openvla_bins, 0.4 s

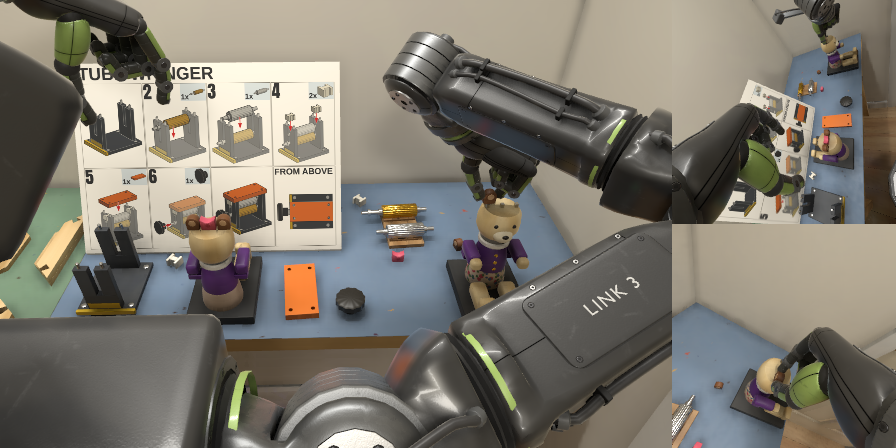R 207 -44 653, 7 65 75, 100 -8 -3, 5, tips 15 32 124, 16 59 125, 7 45 63, -10 42 56, -22 42 51. L -224 -130 525, 0 78 63, -80 38 -47, 43, tips 15 -7 124, 15 -86 125, 6 -43 74, -10 -41 65, -21 -39 60. Camera 546, 0 -78 -62

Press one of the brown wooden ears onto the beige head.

128 129 129 128 128 128 0 128 128 128 128 128 128 128 128 128 128 128 128 128 128 128 128 128 128 128 128 128 114 128 128 128 128 128 128 128 128 128 128 128 128 128 128 128
